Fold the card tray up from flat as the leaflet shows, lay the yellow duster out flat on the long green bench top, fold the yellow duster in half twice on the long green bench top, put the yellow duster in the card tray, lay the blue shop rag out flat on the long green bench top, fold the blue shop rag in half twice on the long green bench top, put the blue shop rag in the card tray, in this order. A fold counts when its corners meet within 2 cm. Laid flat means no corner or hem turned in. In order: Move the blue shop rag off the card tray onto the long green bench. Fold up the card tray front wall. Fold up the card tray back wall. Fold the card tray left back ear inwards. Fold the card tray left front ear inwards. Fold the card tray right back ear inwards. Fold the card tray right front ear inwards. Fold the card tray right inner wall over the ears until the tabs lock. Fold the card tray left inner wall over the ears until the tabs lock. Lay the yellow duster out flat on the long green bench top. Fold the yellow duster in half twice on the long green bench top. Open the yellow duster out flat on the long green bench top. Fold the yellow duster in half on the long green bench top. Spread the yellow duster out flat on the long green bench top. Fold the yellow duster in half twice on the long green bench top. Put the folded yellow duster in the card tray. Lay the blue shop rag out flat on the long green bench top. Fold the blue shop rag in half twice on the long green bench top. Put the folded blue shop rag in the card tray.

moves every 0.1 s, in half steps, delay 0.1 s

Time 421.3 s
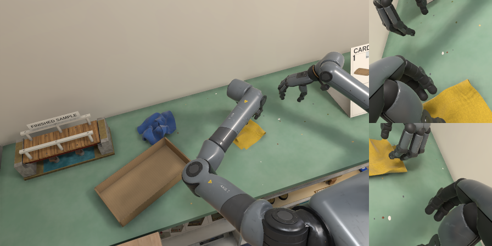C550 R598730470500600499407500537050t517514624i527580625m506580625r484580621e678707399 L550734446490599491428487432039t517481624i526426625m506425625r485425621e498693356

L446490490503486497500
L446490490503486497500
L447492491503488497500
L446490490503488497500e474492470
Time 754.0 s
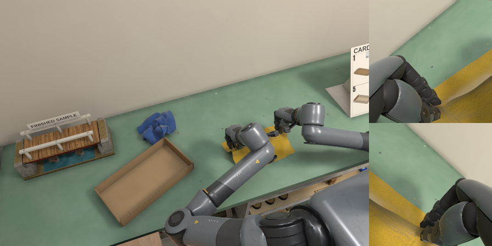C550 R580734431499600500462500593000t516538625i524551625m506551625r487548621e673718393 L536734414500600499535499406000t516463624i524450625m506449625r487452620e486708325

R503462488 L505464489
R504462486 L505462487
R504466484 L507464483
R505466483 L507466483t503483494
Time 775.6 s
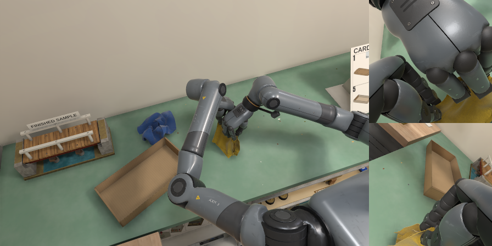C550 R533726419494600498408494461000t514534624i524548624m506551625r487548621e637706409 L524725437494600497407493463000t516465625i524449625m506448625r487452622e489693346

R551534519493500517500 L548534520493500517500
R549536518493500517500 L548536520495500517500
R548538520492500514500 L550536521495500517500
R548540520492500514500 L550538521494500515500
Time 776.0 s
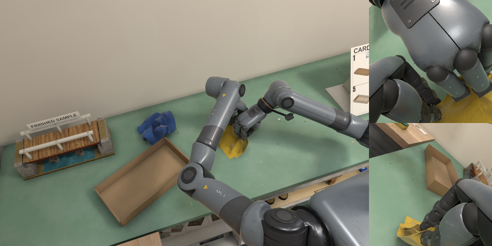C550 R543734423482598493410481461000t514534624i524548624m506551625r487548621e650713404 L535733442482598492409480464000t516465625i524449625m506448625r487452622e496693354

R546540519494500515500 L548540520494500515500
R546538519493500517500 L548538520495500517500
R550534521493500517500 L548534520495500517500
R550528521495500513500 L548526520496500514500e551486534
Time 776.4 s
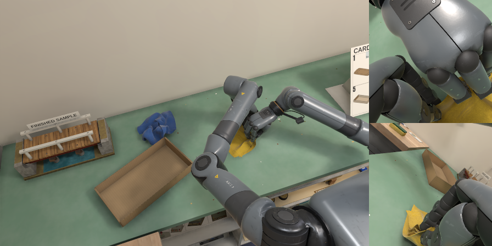C550 R553742427470595488413468462000t514534624i524548624m506551625r487548621e660719398 L545741446470594487412467465000t516464625i524449625m506448625r487452622e506693362

R544522518495500511500 L544520518497502512500
R535514515496500509500 L534512512496502509500
R526510511496500505500 L525508508498500506500
R513504505 L513502505
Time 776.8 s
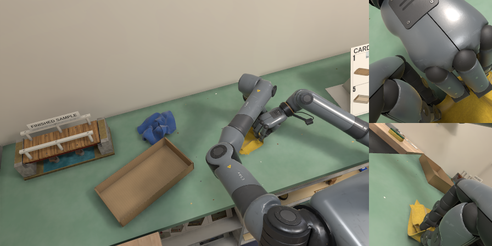C550 R562746431463591485416460464000t514534624i524548624m506551625r487548621e666721393 L553745449462591484415459467000t516464625i524449625m506448625r487452622e517691369

hold
hold
hold
hold
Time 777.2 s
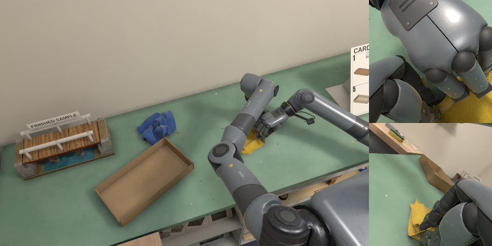C550 R563746431463591484416459464000t514534624i524548624m506551625r487548621e667721392 L554745450462591484415459466000t516464625i524449625m506448625r487452622e518690370

hold
hold
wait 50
R504498502497500507500 L504500502497500507500
R509498504495500513500t504514496i500497499m500497498r500503501 L509498504495500513500t502484495i499507497m500503498r500497500
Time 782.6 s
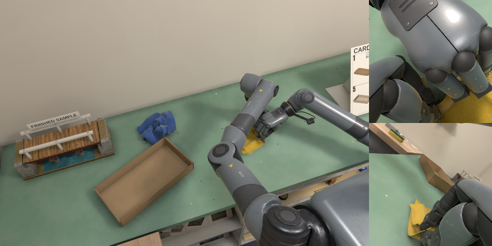C550 R563746431462591484416459464000t514534624i524548624m506551625r487548621e667721392 L554745450462591484416458466000t516464625i524449625m506448625r487452622e518690369

R508500501495500511500t503503498i501510501m500507499r499511501 L509498504495500511500t501497498i501493501m500494499r499492500
R506500500t502494500i502516501m500513500r499515500 Lt501507499i501486500m500487500r499484500
R504500502t502491500i502518500m500513499r499513500 L504500502t501509499i502483500m500486499r499487500
R507498505t501490501m500511500r499509499 L509498504t500510500r499492499
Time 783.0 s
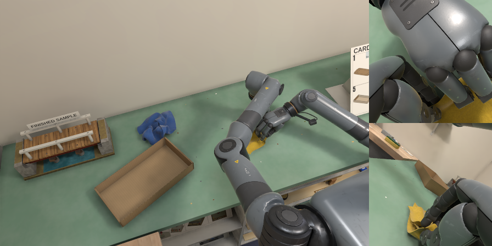C550 R564746432456588481419453465009t517533623i525559625m506560625r486559621e667722391 L556745450456588481418452468009t517466623i524442626m506440625r486441621e523688372

R515494506t500495500m500505500r499506500 L517494507r499494500
R522490509501500498500i500501500 L521488507501500498500t500502500i500498499m500499500
R517478507505500493500 L517478505503500493500r500497500
R509466504506500485500 L509466504506500485500
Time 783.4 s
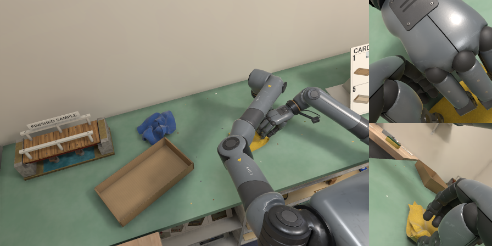C550 R568744433458589482419454465024t517526623i525567625m506567624r486567621e669721391 L559743452457588482418453467025t517474623i525433624m506432624r486433621e526687373

R504460502508500482500 L502462501508500482500
R502464501508500482500 L502464501508500482500
R504478502505500487500 L502478501505500487500
hold
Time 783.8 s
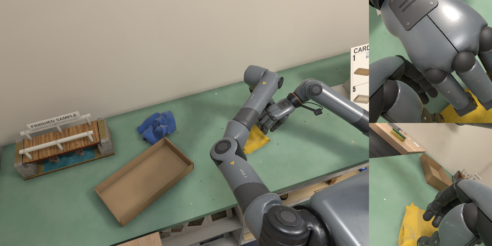C550 R569737434469594487413466463024t517526623i525567625m506567624r486567621e671716395 L560736452468594487413466465025t517474623i525433624m506433624r486433621e521688371

hold
hold
R502496501501500498500 L494490498503500493500
R508492501502500494500 L487480495507500483500
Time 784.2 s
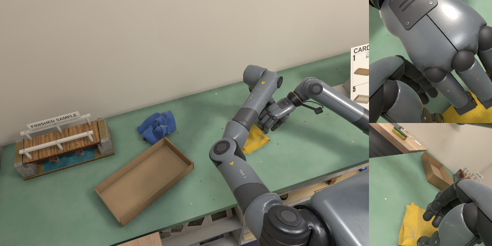C550 R569737434470595487413468463024t517526623i525567625m506567624r486567621e671715396 L561736452470594487412467465025t517474623i525433624m506433624r486433621e520688371

R514490504504502491500 L470476488510496476500
R517490505504504491500 L459478479514492471500
R521488507505504489500 L448484468514490471500
R522488505505504489500 L441494460514488471500e424542423
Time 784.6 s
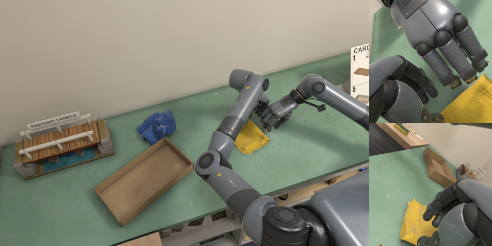C550 R573735435476597490411474463024t517526623i525567625m506567624r486567621e673713397 L555731449488599495409487460025t517474623i525433624m506433624r486433621e509693364

R523490503504506491500 L438498457514484471500
R523492503501508492500 L439502455514484471500
R522496500500510494500 L446504452515482474500
R518498499502512496500 L457510452514480476500
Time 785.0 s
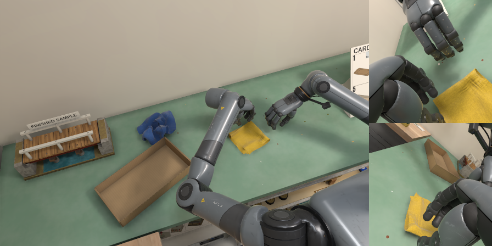C550 R578733436482598493407481468024t517526623i525567625m506567624r486567621e676711397 L542731440509599507414511450025t517474623i525433624m506433624r486433621e494702346

R515498495501512498500 L470514453516478478500
R515500495501512498500 L481518453515478480500
R513502495500512500500 L486522451517476481500
R511502494500512500500 L488522452517476481500
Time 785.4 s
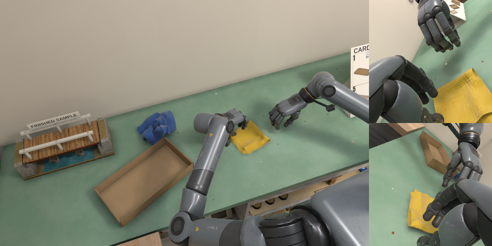C550 R581733436483599496404483476024t517526623i525567625m506567624r486567621e681711394 L536734430522595521427531439025t517474623i525433624m506433624r486433621e488711325

R511502494500510500500 L489520454516478483500
R510502496500510500500 L490516461513480484500
R508502497500508500500 L493514469510484487500
R507502499500506500500 L496510479508488492500
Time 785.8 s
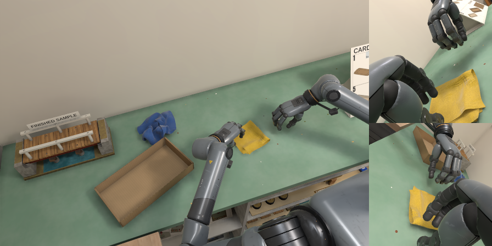C550 R584733434483598497403483484024t517526623i525567625m506567624r486567621e684711391 L534737421529589536443546432025t517474623i525433624m506433624r486433621e490718304

L498506490
hold
hold
L500500500
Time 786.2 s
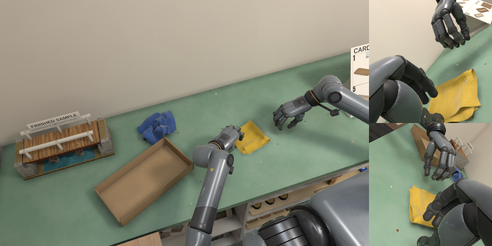C550 R584733434483598497403483486024t517526623i525567625m506567624r486567621e685712390 L534738419530587539446549432025t517474623i525433624m506433624r486433621e492720298

R497500501t500497500i500503500m500503500r500503500 L501500498t500503500i500497500m500496500r500496500
R487500505501496498500t500492500i501509500m500509500r499509500 L508500497500504500500t500509500i501491500m500491500r499491500
R473502513502490496500t500486500i501514500m500514500r499512500 L516500498500510500500t500512500i501488500m500488500r499488500
R457504521502484494500t500483500i502517500m500517500r499516500 L524500499497514501500t500510500
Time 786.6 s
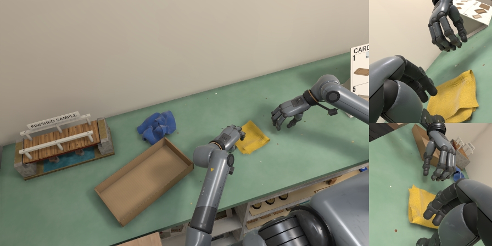C550 R583733435484599497403483483034t517522623i526572625m506572625r485573621e684712391 L535738419530587539445549433035t517479624i526427624m506427624r485427621e491720299

R444506526501480492500t500486500i501513500m500513500r499513500 L530502500497518501500
R440506529501480492500r499509500 L533502499497520501500
R440506529503480493500 L534500497497520501500
R441506527503480493500 L534500497498518504500
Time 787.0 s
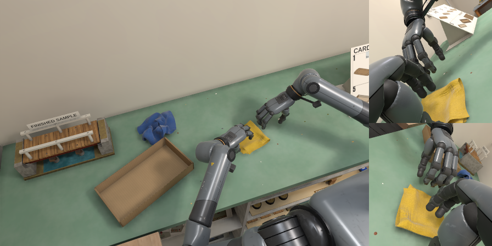C550 R571735441490599496405489469065t517506623i527587625m506588625r484587621e671710401 L542739419534588533436547440049t517486624i527420624m506420624r484420621e490719303

R439506522503482493500 L536500497498518504500
R437510517505484493500 L533502499497520501500
R437516511505486493500 L528504501497520501500
R439520505504488495500 L525508502497520503500
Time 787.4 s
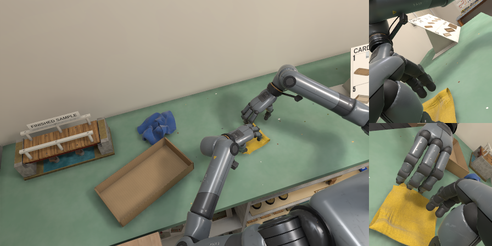C550 R558737446496600498410495457066t517505623i527588625m506588625r484588621e654705409 L549739418537589526427545449050t517486624i527420624m506420624r484420621e490719309

R442522500504490495500 L523512503498518504500
R451530497503492497500 L518516503499518502500
R462534497503494499500 L514516504498516504500
R477532499 L509512504498512504500
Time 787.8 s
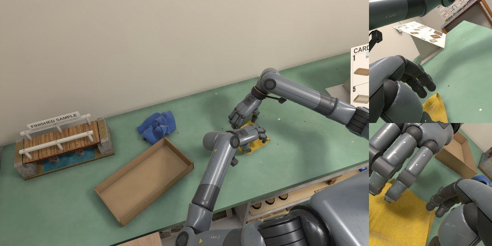C550 R546743446500600499413499450066t517505623i527588625m506588625r484588621e640703411 L553742419538590520419543459050t517486624i527420624m506420624r484420621e492718316

R486524498501500498500 L507510503497508501500
R494512500501500498500
R498502499
hold
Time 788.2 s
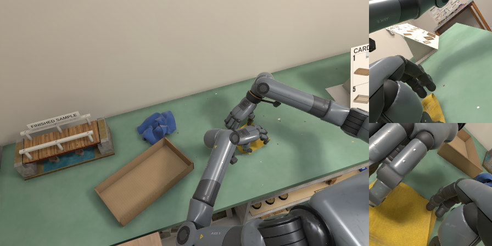C550 R543747446501600500414500449066t517505623i527588625m506588625r484588621e635703410 L555744419538591517417542463050t517486624i527420624m506420624r484420621e492718319

hold
R502502501 L503504499498500506500
R500506500 L505510498495500513500
R500508500 L505512498496500516500
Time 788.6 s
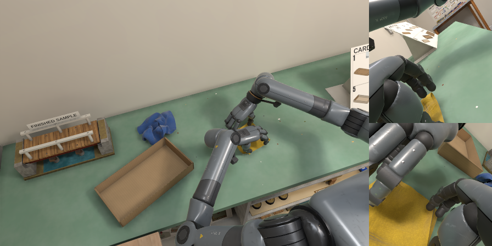C550 R543748446500600500414500449066t517505623i527588625m506588625r484588621e636703410 L555745419535592516416539462050t517486624i527420624m506420624r484420621e492718320

R500506500 L505510498496500514500
L503506499496500509500
hold
R500500500
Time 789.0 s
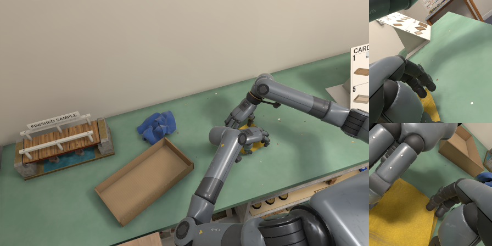C550 R543749446500600500414500449066t517505623i527588625m506588625r484588621e635704410 L555747419527595513413530461050t517486624i527420624m506420624r484420621e491716322

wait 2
R500504500 L501502498
R500506500 L501506498
R500506500 L500508500
hold
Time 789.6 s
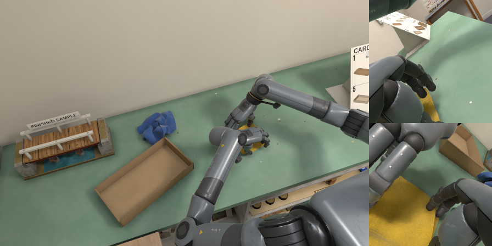C550 R543749446500600500414500449066t517505623i527588625m506588625r484588621e635704410 L555747418527595513413530461049t517486623i527420624m506420624r484420621e492716322

hold
R500504500
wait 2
Lt500501500
L496504500
Rt500500501 L492504499
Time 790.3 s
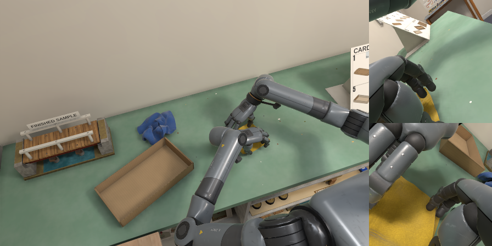C550 R543750446500600500414500449066t517505623i527588625m506588625r484588621e635704409 L555747418527595513413530461049t517486623i527420624m506420624r484420621e492716322

L488504497
L486502496t500503501i500500501
L486502496
Rt500499500r500498500 L488504497
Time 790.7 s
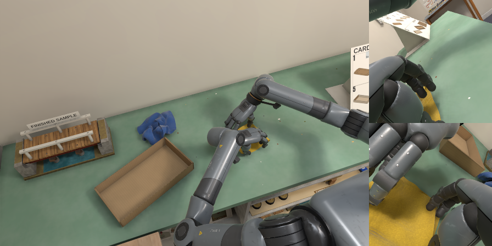C550 R543750446500600500414500449065t517506624i527588625m506588625r484588621e635704409 L553747418527595513413530461048t517485623i527420624m506420624r484420621e491716321

Rt500504500i500497500m500498500r501494500 L488504497t500504500
Rt501511500i500493500m500496500 L488504497
Rt501514499i499491500m500495500 L492504499
Rt501510499m500495500r500497500 Lt500504500
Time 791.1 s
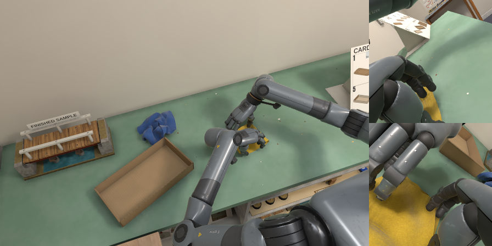C550 R543750446500600500414500449060t517509624i527586625m506586625r484583621e635704409 L551747417527595513413530461049t517485624i527420625m506420624r484420621e490716320

Ri499493500m500494500r501494500
Ri500494500m500494500r501491500 Lt499504500
Rt499500500m500495500r501492500
Rm500496500r501494500 Lt499504500
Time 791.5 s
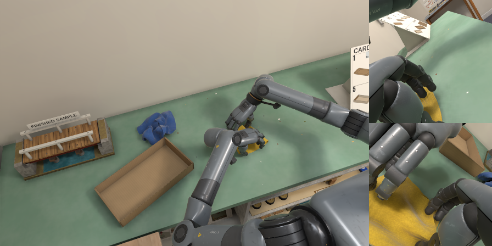C550 R543750446500600500414500449043t518519623i526578625m506579625r485577621e635704409 L551747417527595513413530461049t517486624i527420625m506420624r484420621e490716320

Ri500497500m500497500r500496500 Lt500504500
Rr500497500
Rm500498500r500497500 Lt500504500
Ri500498500m500498500
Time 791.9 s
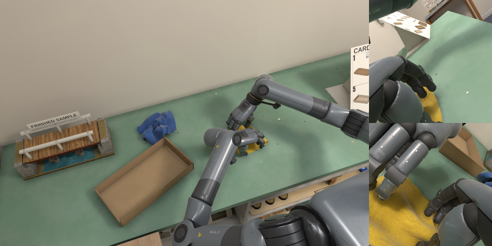C550 R543750446500600500414500449039t517519623i526575625m506575625r485570621e635704409 L551747417527595513413530461050t517487624i527420625m506420624r484420621e490716320

Ri500498500r500498500
hold
Ri500498500m500499500r500499500
Rr500499500
L498502499
Ri500498500
Rt500501500
L499504502
R501502503m500499500r500499500 Lt500502500
Ri500498500
L500504500
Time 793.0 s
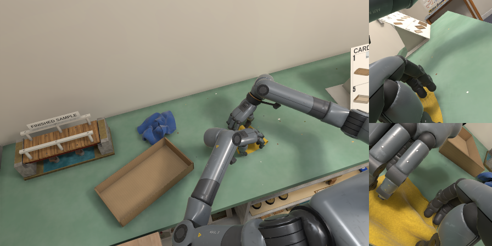C550 R543750446500600500414500449036t517520623i526573625m506572625r486567621e635704409 L550747417527595513413530461051t517488624i527420625m506420624r484420621e490716320

Lt500501500
Rt500501500
Rr500499500
R502498501i500498500 L500500500t500501500
R506484500m500499500 L498492499501498498500
R514468502499502502500 L494480500502494496500t500501500
R529456503498506504500i500501500m500501500r500502500 L489472500504490495500t500499500
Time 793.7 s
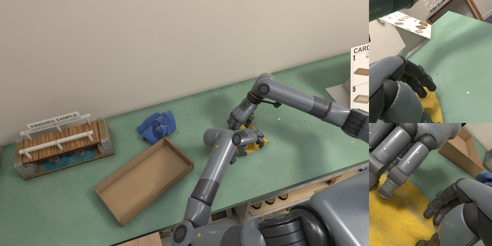C550 R544747446500600500414500449034t517520624i526571625m506571624r486566621e636704410 L550746417528595513413531460051t517488623i527420625m506420624r484420621e490716319

R544454503498508506500t500495500i501507500m500507500r499509500 L486474498504486495500
R555458503497510507500t500489500i501512500m500512500r499515500 L483482499504484495500
R559466503495512507500t500486500i501515500m500515500r498520500 L482490501503484493500t500499500
R563472500495512507500 L482494501503484493500
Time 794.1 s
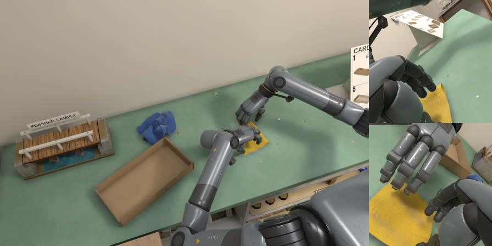C550 R554738446495600498411495455049t517514624i527580625m506580625r485577621e646705410 L547741417530594519419535453051t517487624i527420625m506420624r484420621e488715315

R566478493497514507500 L480496500505484493500
R566486482497518507500 L480496500505484493500
R565492475498518506500 L482494501504484495500
R562498470496520505500 L483494499504484495500
